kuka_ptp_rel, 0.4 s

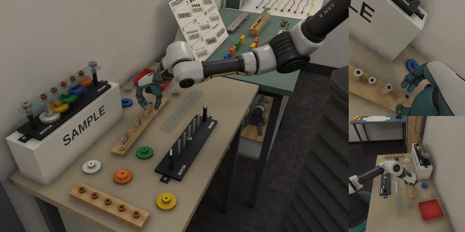R joints 5 32 79 6 -58 47, 445 -526 42, 0 0 -100, 71 -70 0, 32, tips 15 23 124, 24 70 125, 6 70 125, -10 40 66, -21 39 60. Torso joints 441. Base. Camera 605 302 608, -23 -77 -59, -96 28 0

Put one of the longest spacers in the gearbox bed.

PTP_REL {A1 -0.21, A2 0.02, A3 0.15, A4 -0.02, A5 0.03, A6 0.12}
GRIP(23.3)
SET_thumb({thumb_x 0.0, thumb_y 5.5, thumb_z 0.0})
SET_index({index_x 0.6, index_y -5.2, index_z 0.1})
SET_middle({middle_x 0.0, middle_y -4.7, middle_z 0.1})
